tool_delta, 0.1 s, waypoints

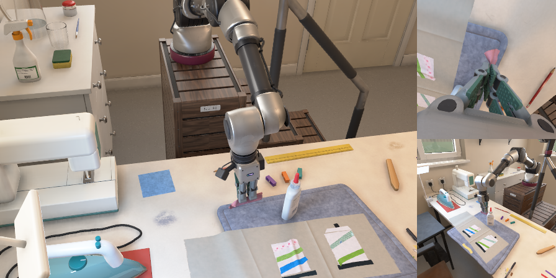R 121 839 793, 12 99 3, -27 0 96, 2. Camera 911, 1 63 78, 100 -2 0

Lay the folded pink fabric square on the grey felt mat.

R503469528500500499503
